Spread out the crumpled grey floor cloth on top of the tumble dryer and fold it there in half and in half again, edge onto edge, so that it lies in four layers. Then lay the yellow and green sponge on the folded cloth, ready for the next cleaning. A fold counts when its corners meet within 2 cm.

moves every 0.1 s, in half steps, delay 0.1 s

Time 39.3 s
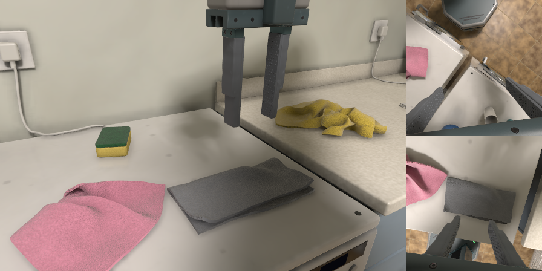C525 R520542343501600500585499552058e596444368 L425509260500600500470500405128e425453176

R474540476506466497500
R474544473506464497500e463716520
R472546471507462495500e455724507
R468548470507458495500e442702495
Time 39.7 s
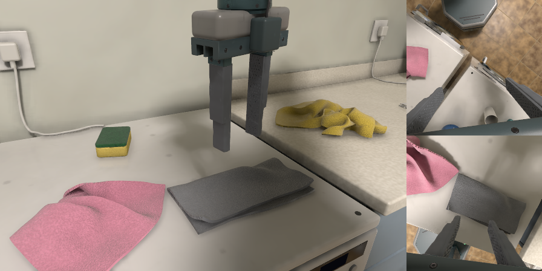C525 R516548340503600503575496566058e590468373 L425509261500600500470500405128e425453176

R463552469508454494500e427666487
R456564462510444493500e414644481
R450576454511436494500e406614478
R456582459510444495500e424580482
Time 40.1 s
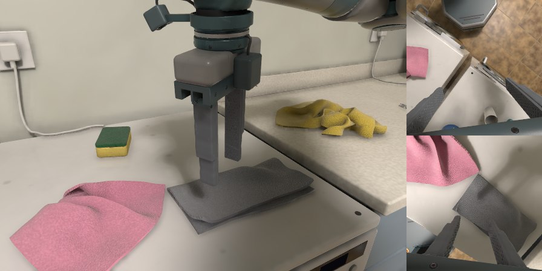C525 R509559334505600509550490586058e580498372 L425509260500600500470500405128e425453176

R468580470507462495500e448556485
R485576484504480498500
R494570492
R501548496
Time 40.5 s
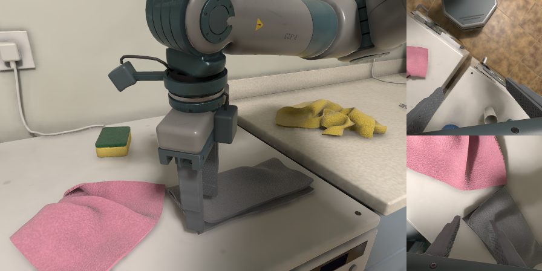C525 R503573330505599513530486594058e569510369 L425509260500600500470500405128e425453176

hold
R500506497
hold
hold
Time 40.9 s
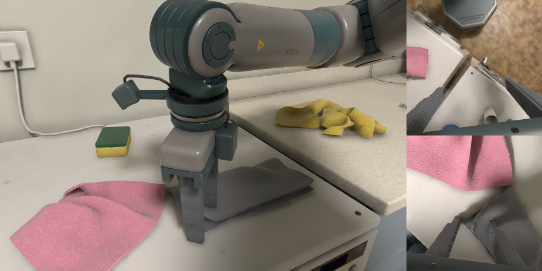C525 R503577330504599513529486595057e570512368 L425509260500600500470500405128e425453176

hold
R501506499
R501506501501500499482
R503506508
R508506518503500500468
